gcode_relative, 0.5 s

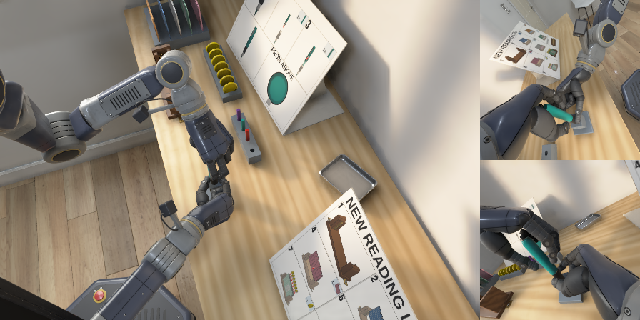R 404 269 848, -7 94 -34, 100 7 0, 3, tips 16 34 124, 16 60 126, 6 45 63, -10 43 56, -22 42 51. L 404 273 902, 0 1 -100, -51 86 1, 29, tips 15 -25 124, 23 -69 125, 6 -69 125, -10 -41 66, -21 -39 59. Base. Camera 484 -205 1666, -1 54 -84, 100 -7 -6

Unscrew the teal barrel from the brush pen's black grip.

T1 G91 G1 X0.0 Y0.0 Z0.0 A0.0 B0.0 C0.0 S0.0
T2 G91 G1 X0.7 Y0.0 Z-0.2 A0.0 B-0.1 C-44.5 S18.4
T2 M100 (thumb) 0.1 -4.2 -0.7
T2 M100 (index) 0.0 8.4 0.2
T2 M100 (middle) 0.1 4.9 0.0
